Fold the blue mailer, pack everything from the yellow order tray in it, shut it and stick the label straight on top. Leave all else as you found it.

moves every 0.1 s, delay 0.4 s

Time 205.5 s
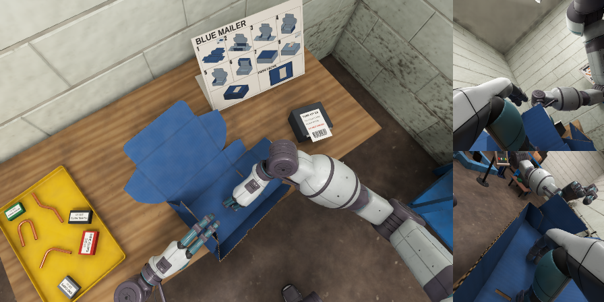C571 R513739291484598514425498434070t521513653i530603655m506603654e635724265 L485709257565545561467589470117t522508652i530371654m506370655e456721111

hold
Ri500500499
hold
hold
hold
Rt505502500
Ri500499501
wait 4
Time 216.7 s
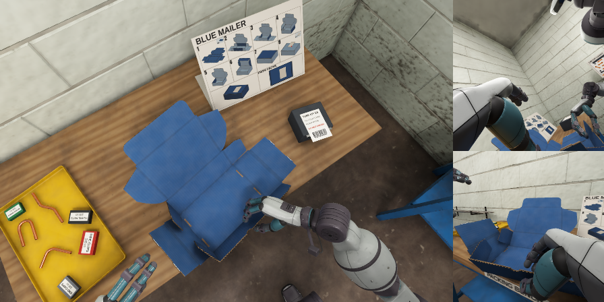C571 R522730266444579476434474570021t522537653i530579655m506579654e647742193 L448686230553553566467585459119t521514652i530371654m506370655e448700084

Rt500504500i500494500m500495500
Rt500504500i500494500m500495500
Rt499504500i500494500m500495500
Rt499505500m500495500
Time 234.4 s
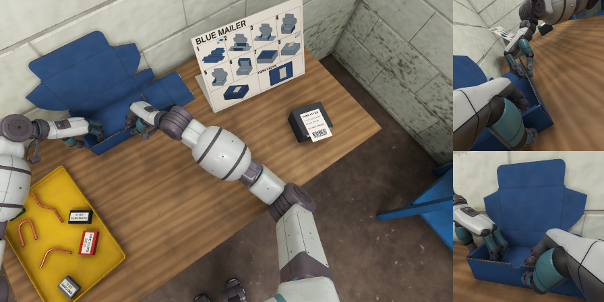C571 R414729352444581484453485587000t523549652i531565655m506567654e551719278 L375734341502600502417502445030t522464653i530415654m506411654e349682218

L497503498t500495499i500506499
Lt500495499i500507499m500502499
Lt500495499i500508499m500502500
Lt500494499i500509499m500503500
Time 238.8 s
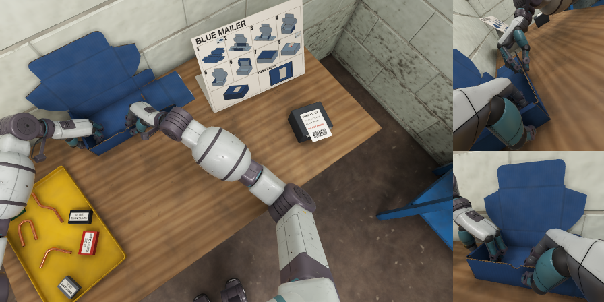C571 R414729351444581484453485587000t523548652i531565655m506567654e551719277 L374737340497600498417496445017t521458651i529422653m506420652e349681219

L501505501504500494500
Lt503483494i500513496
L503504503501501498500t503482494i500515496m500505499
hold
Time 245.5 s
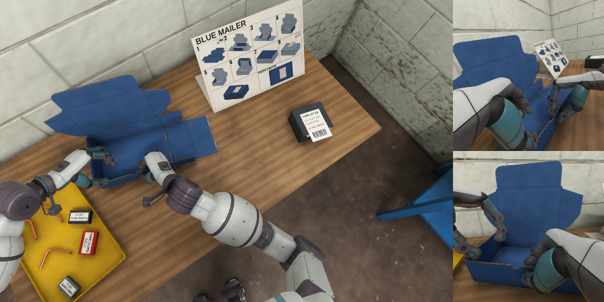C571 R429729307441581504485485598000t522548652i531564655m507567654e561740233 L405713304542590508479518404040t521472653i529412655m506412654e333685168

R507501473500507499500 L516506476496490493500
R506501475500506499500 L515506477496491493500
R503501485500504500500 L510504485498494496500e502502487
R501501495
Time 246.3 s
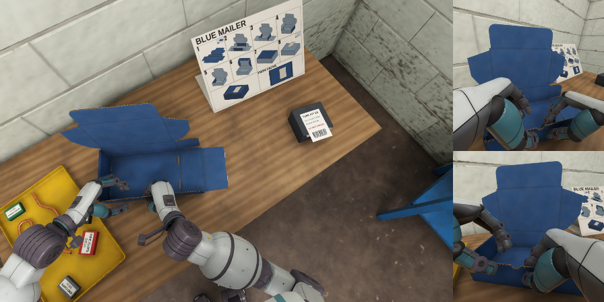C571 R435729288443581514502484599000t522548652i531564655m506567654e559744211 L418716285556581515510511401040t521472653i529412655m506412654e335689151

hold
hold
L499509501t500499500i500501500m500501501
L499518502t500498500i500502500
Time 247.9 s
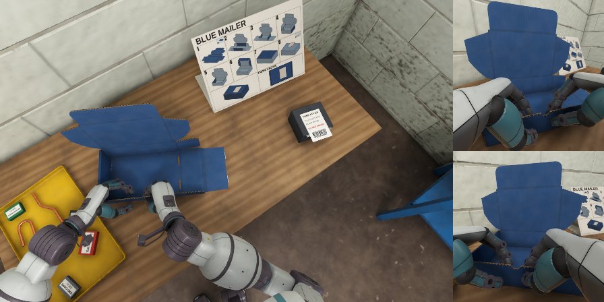C571 R435729288443581514502485599000t522548652i531564655m506567654e559745211 L417730286556582514510510401031t522467653i529416654m506415654e338693150

Lt500497500m500505500
Lt500497500i501505500m500505500
Lt500497500i501505500m500505500
Lt500497500i500505500m500505500
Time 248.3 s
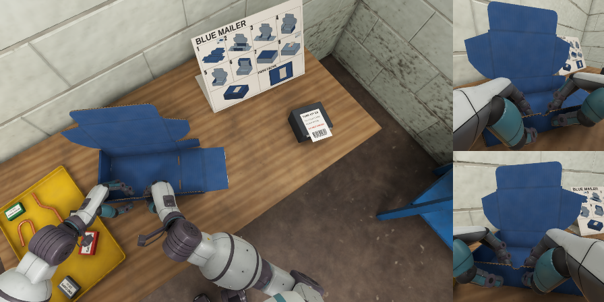C571 R435729288443581514502485599000t522548652i531564655m506567654e559745211 L417730286556582514510510401021t522463653i529422655m506422654e338693150

Lt499497500i500505500m500505500
Lt499496500i500505500m500505500
Rt504526489m501489494 Lt500496500i500505500m500505500
Lt500496500i500505500m500505500
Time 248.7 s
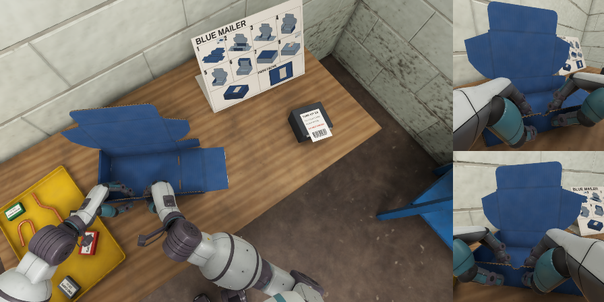C571 R435729288443581514502485599000t522548652i531564655m506567654e559745211 L417730286556582514510510401011t522460653i530428655m506428655e338693150

Lt500496500
Lt500496500i500501499m500500499
Lt501491497i499508497m500504498
Lt502480492i499515494m500507496
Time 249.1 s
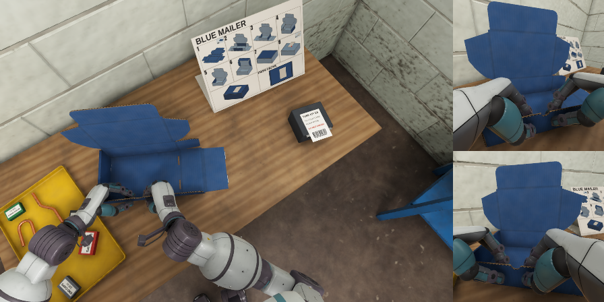C571 R435729288443581514502485599000t522548652i531564655m506566654e559745211 L417730286556582514510510401003t521456653i530433655m506433655e338693150

Lt503472488i499521491m501511495
hold
Lt504472488i500520491m501510495
Li503520491
Rt502514495i498489495m501495497 L499501500
R499500499t501500500i500499500m500499500 L500502500
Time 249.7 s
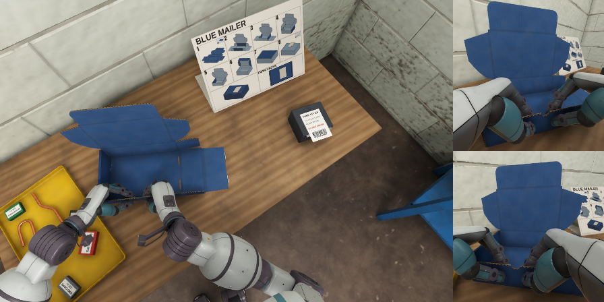C571 R435729288443581514502485599000t522548653i531564655m506566654e559745211 L417730287556582514510510401000t521453653i529436655m506435654e338693150

Rt500499500i500501500m500501500 L501502500
L500504500
hold
hold
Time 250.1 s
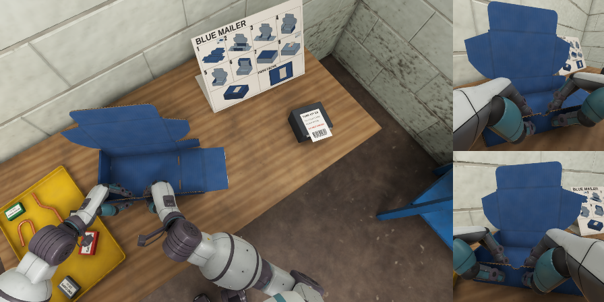C571 R435729288443581514502485599000t522547653i530564655m506567654e559745211 L417730287556582514510511401000t522453653i531436655m506436654e338693150

Rt500496499i500503499m500503499 L501504500
Rt500491500i500515501m500509500
Rt500487500i500515499m500512499
Rt500488501i499515499m500513500 Lt501472488
Rt500493500i499506499m500507500
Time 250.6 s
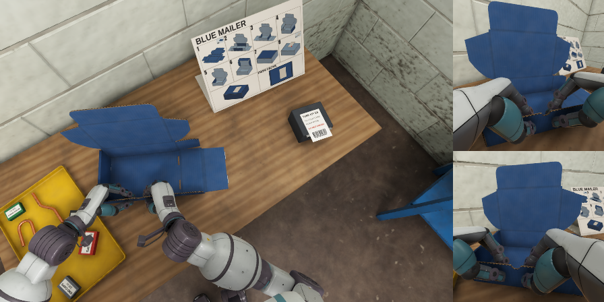C571 R435729288443581514502485599001t521546653i531567655m506569654e558745211 L417730287556582515510511401000t523453653i531436655m506436654e338693149

Rt500498501m500503501
hold
hold
R517500503500496498500t500501500e524493511 L501505500
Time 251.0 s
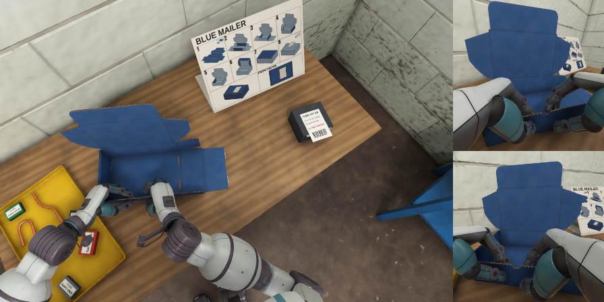C571 R435729287443581514502485599026t521534653i530581654m506580653e558745211 L417730287556582515510511401000t523453653i531436655m506436654e338693149

R533499506501492497500i500499501
R541499509501491497500e557480522 L501506500
R540500509501491496500i500499500 L501507500
R537500508501491496500
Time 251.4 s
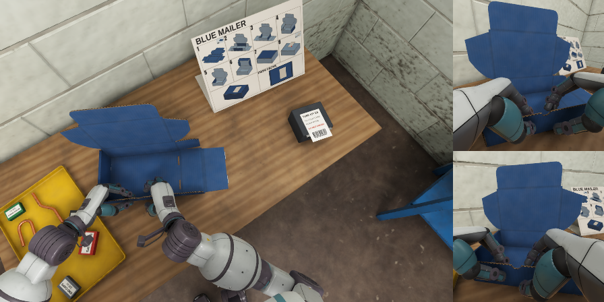C571 R435729287443581513502485599031t521532654i530584654m506583654e558745211 L417730286556582515510511401000t523453653i531436655m506436654e338693149

R536500508501491496500t500501500m500499500e556468519
R537500508501491496500
R537499509501491496500
R531500508501490496500
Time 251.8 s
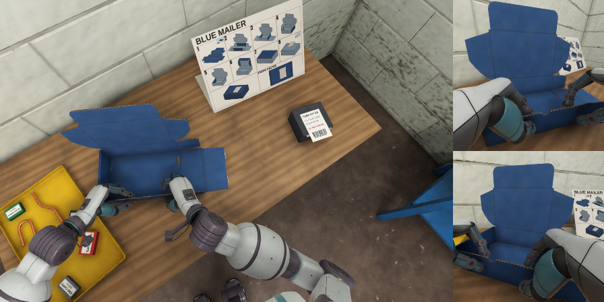C571 R452729290447584508488483598030t521533653i530583655m506583654e580737219 L417730286556581515510511401000t523453653i532436655m506436654e338693149

R522499509502489495500
R509499510503488494500
R499500512503487494500
R494500511503486493500
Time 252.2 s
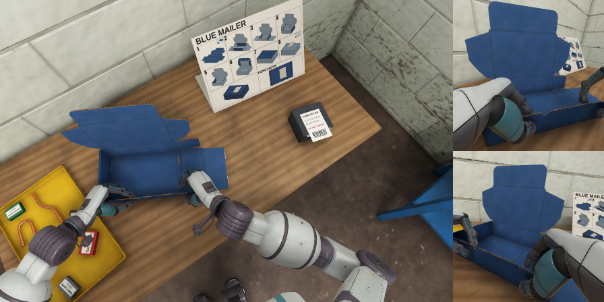C571 R468729293451587503473482595028t521534653i530583654m506582654e604722226 L417730287556581515510511401000t523453653i532436655m506436654e338693149

R494499511503486493500
R494499510503486494500e501480534
R493499509504486494500 Lt500472488
R492499509505486495500
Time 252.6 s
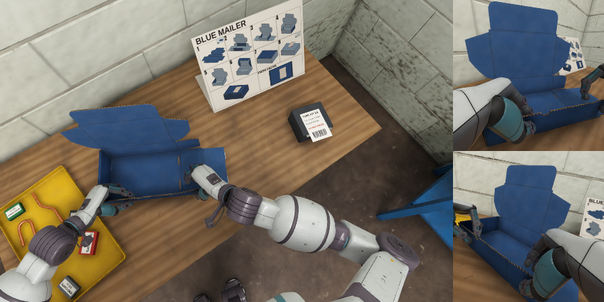C571 R472729297459591498455481587029t522533653i530583654m506582654e614709238 L417730287556581515510511401000t523453653i532436655m506436654e338693149

R491499508505486497500t499501499
R491500507505486498500t499502499
R491500507505485498500
R491500507505485498500
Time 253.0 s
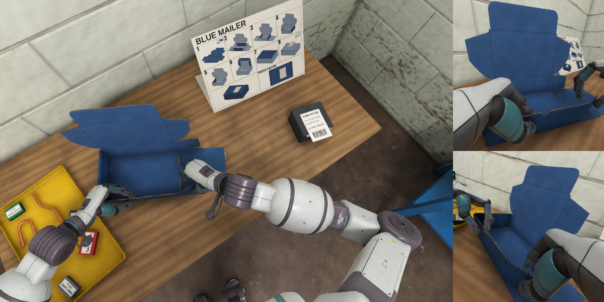C571 R470728300469595497436482575029t522533654i530583654m506582654e614701253 L417730287556581515510511401000t523453653i532436655m506436654e338693149

R490499506506486498500
R489499505506486498500
R488499503506485499500t499502500
R488500503506485500500
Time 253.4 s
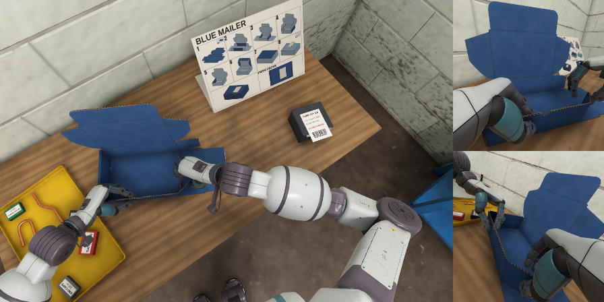C571 R466728303473596498421479557029t522533653i530583654m506582654e613696261 L417730287556582515510511401000t523453653i532436655m506436654e338693149

R488500503506486500500
R487499504505486500500t499502500
R486499503505485500500
R486500500504485500500
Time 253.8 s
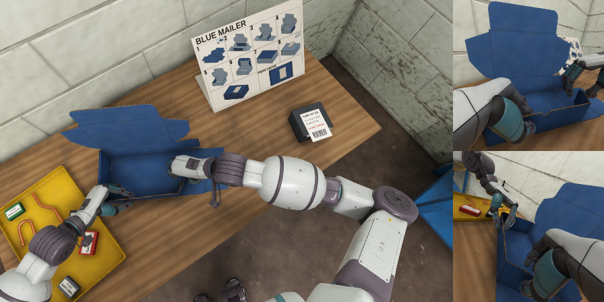C571 R462728305476597502410477537029t521533653i530583654m506582654e610692269 L417730287556581515510511401000t523453653i532436655m506436654e338693149

R486500498503485501500t500502499
R486500498502484501500
R486500497502484501500
R485500495502485501500t501501500
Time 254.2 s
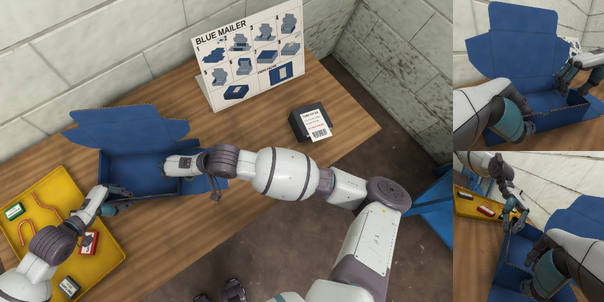C571 R457727306476597505404475514028t521534653i530583654m506582654e606690275 L417730287556581515510511401000t523453653i532436655m506436654e338693149

R484501492502485500500
R484501490502485500500t501501500 Lt499472488m501509496
R485502489501485500500t501501500
R491500494501491501500
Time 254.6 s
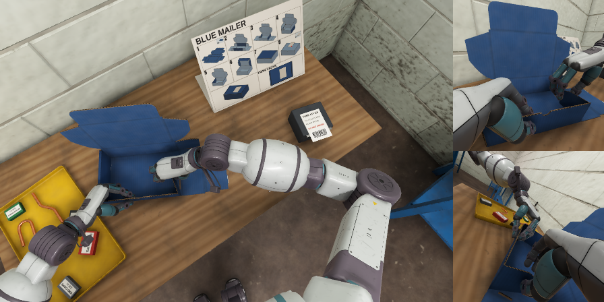C571 R451727304473596503404474491028t520534653i530583654m506582654e600690281 L417730287556582515510511401000t523453653i532436655m506436654e338693149

R497500499500497500500
hold
hold
R499501500t501500500
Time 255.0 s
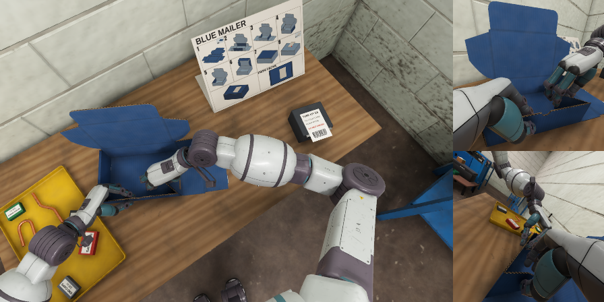C571 R444727300473596500408474469028t521534653i530583654m506582654e592692285 L417730286556581515510511401000t523453653i532436655m507436654e338693149

hold
R504494503497500501500
R513483507492501503500
R523478512491502506500t500499500i500498500m500498500e525485493
R531481515493503509500t500505499
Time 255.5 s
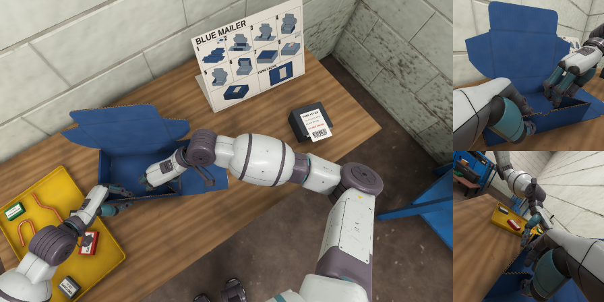C571 R444727300473596500409474469028t521534653i530583654m506582654e590692286 L417730287556581515510511401000t523453653i532436655m507436654e338693149

R536487518495504510500t501512497i500493498m500496498
R537494521497505509500t502523494i500487496m500493497
R535500525498505508500i500488496
R532507527498505507500t499492503i500503502m500500502
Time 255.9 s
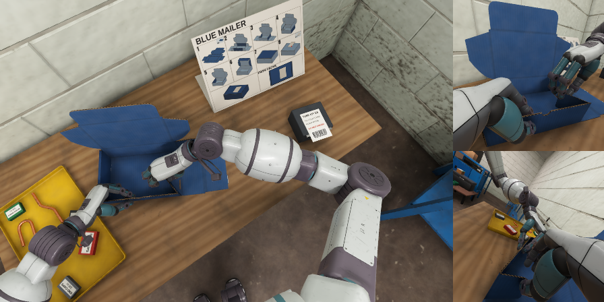C571 R451720303467594492410466473028t522533653i530582654m506581654e600687283 L417730287556581515510511401000t523453653i532436655m507436654e338693149

R531510528498505506500t498488505i500505504m500500503
R531511528499506505500t498490504i500504503m500499502e516497484
R531511528499506505500t499501501i500497500m500496500
R531510528499505505500t500504499i500497499m500498499
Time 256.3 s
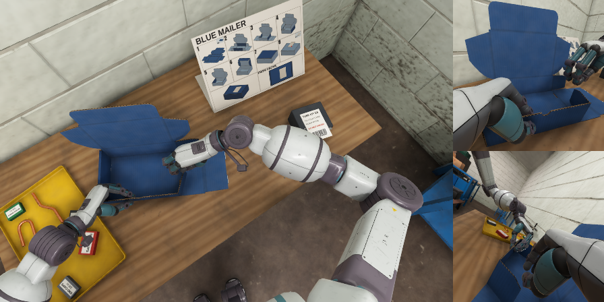C571 R466717312454588490414453481000t523553648i530570651m506575652e613684273 L417730286556581515510511401000t523453653i532436655m507436654e338693149

R525512529499504505500t501511497i500493498m500497499e504506490
R517514531500504504500t500502500i500498500m500498500
R509517532500503503500t500499500i500501500m500501500
R505517533500503502500t500505498i500497499m500498499
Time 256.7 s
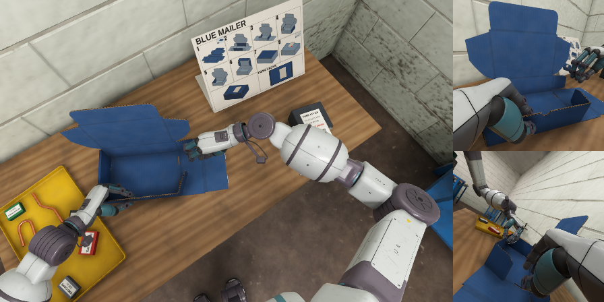C571 R479721323446584493417445489011t521542653i530574654m506574654e619684266 L417730286556581515510511401000t523453653i532436655m507436654e338693149

R500515532500502501500t500499501i500500501m500498501
R492511530t500503500i500498500m500499500e479511515
R485508522t501511496i500493497m500496498
R481505509t500498501i500500501m500499500
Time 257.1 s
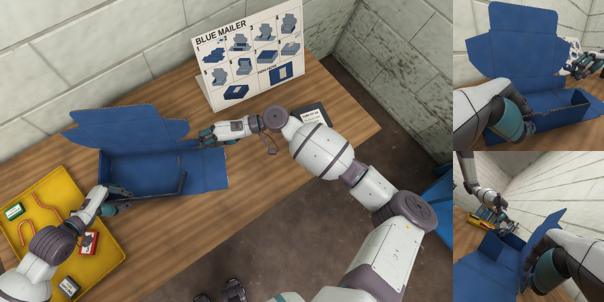C571 R486727337440580495420440493006t522546652i530572654m506573654e614690265 L417730287556582515510511401000t523453653i532436655m507436654e338693149

R479503500t500502500i500498500m500498500
R479503496t501508497i500493498m500497499
R485502492t500497501i500501500m500501501
R494501485500501500500t500494502i500503501
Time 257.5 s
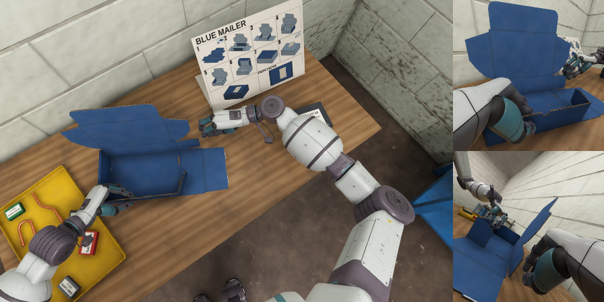C571 R482731347440580495421439494000t522553651i530568653m506569653e606695271 L417730287556582515510511401000t523453653i532436655m507436654e338693149

R501500480500501499500e515492491
R502499479500501499500
R501499480500502499500
R499500479500502499500
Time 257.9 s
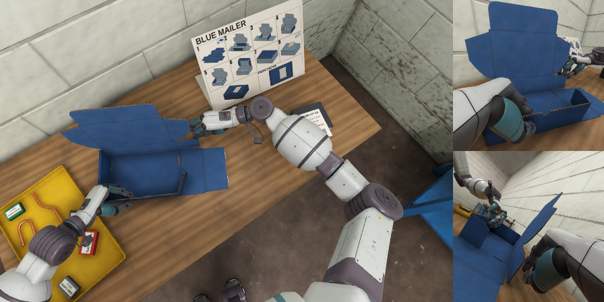C571 R474732345440580496420440494000t521551651i530568654m506568653e604697271 L417730287556581515510511401000t523453653i532436655m507436654e338693149

R496499480500502498500
R494499480500503498500
R491499482500504498500
R487499484500505498500i500501501e507488503
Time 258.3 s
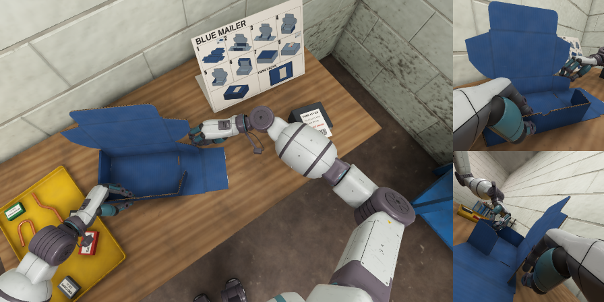C571 R475731337441581497419441496003t522546653i530570654m506570655e609694268 L417730287556581515510511401000t523453653i532436655m507436654e338693149

R484499485500505498500
R485499486500504497500
R484499486500504497500
R482498489500506497500
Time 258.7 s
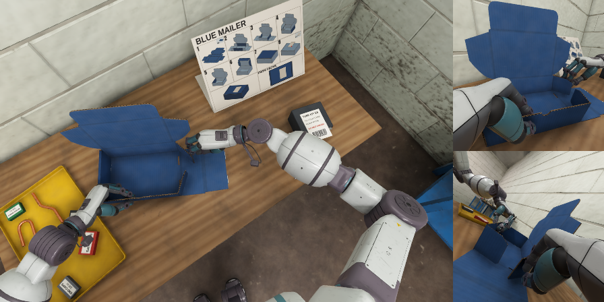C571 R472731327444583501417444501003t522546653i530570654m506570655e615689266 L417730287556581515510511401000t523453653i532436655m507436654e338693149

R481499491499507497500
R480499493499506497500i500499499
R478499495500505496500m500501500
R477499497500506496500
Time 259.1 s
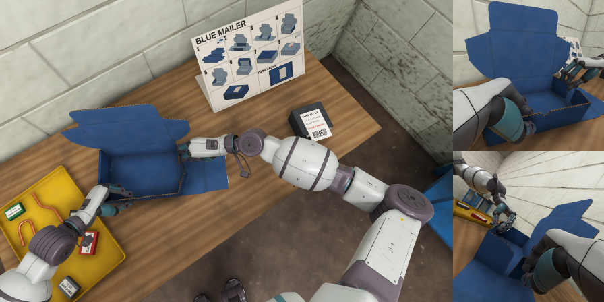C571 R466731322447585504415447506004t522546653i530571655m506570654e615685269 L417730287556581515510511401000t523453653i532436655m507436654e338693149

R482500499499505497500m500502500
R492500501
Rm500502501
hold
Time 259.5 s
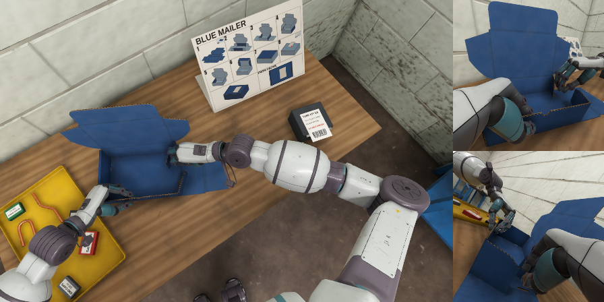C571 R457730319453588508413453515003t522546653i530570654m506569654e610686275 L417730287556582515510511401000t523453653i532436655m507436654e338693149

hold
hold
R496501501500500499500
R494500502500500498500
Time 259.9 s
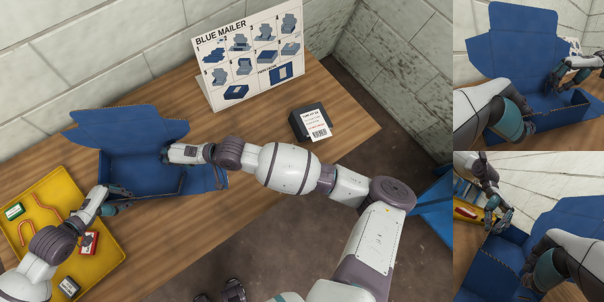C571 R453730319455589509413454518004t522546653i530570654m506571654e608688275 L417730287556581515510511401000t523453653i532436655m507436654e338693149

R501500502500499499500
R511500500500497500500
R516501500500495501500 Lt498472488i497521490m499508496
R515502501500495502500
R515502502500495502500
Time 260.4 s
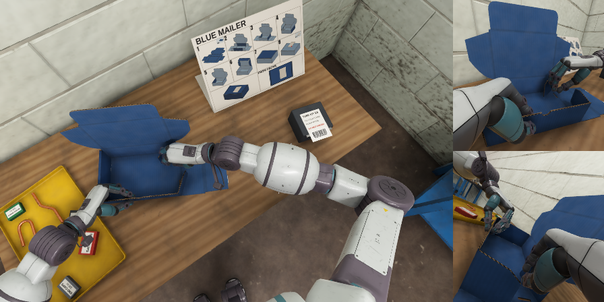C571 R452730319456590509412455518004t522546653i530570654m506571655e607688276 L417730287556581515510511401000t523453653i532436655m507436654e338693149

R515501504500495501500m499500500
R515500507500495500500e508490499 Lm501509495
R514501508499495500500
R513501509499495501500m501500500
